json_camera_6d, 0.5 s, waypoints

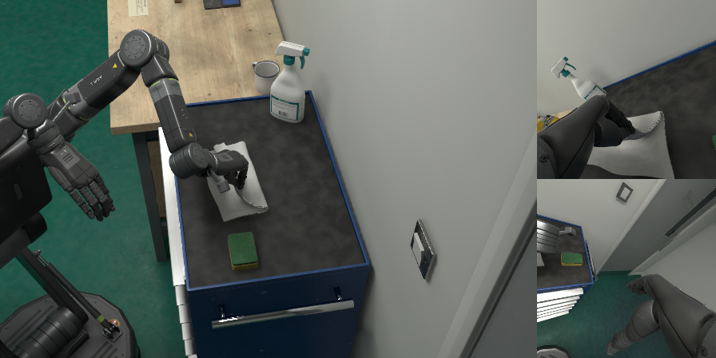R -380 36 1389, -1 67 74, 82 43 -38, 96, tips 15 -12 123, 21 106 124, 4 106 125, -13 107 122, -28 104 102. L -78 15 1731, 12 57 81, -74 60 -31, 0, tips 11 -49 122, 21 -45 124, 2 -55 128, -13 -47 122, -27 -49 109. Camera 1377, 1 -67 -74
{"right": {"position": [-0.380, 0.036, 1.389], "rotation": [0.572, -0.605, 0.554, 0.820, 0.432, -0.375], "gripper": 0.096, "thumb": [0.015, -0.012, 0.123], "index": [0.021, 0.106, 0.124], "middle": [0.004, 0.106, 0.125], "ring": [-0.013, 0.107, 0.122], "little": [-0.028, 0.104, 0.102]}, "left": {"position": [-0.078, 0.015, 1.731], "rotation": [0.666, 0.562, -0.491, -0.736, 0.600, -0.313], "gripper": 0.000, "thumb": [0.011, -0.049, 0.122], "index": [0.021, -0.045, 0.124], "middle": [0.002, -0.055, 0.128], "ring": [-0.013, -0.047, 0.122], "little": [-0.027, -0.049, 0.109]}}

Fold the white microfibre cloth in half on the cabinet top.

{"right": {"position": [-0.379, 0.036, 1.389], "rotation": [0.572, -0.605, 0.554, 0.820, 0.433, -0.374], "gripper": 0.096, "thumb": [0.015, -0.012, 0.123], "index": [0.021, 0.106, 0.124], "middle": [0.004, 0.106, 0.125], "ring": [-0.013, 0.107, 0.122], "little": [-0.028, 0.104, 0.102]}, "left": {"position": [-0.089, 0.028, 1.729], "rotation": [0.690, 0.545, -0.476, -0.710, 0.637, -0.301], "gripper": 0.001, "thumb": [0.019, -0.077, 0.108], "index": [0.018, -0.029, 0.116], "middle": [0.005, -0.041, 0.120], "ring": [-0.013, -0.047, 0.122], "little": [-0.027, -0.049, 0.109]}}
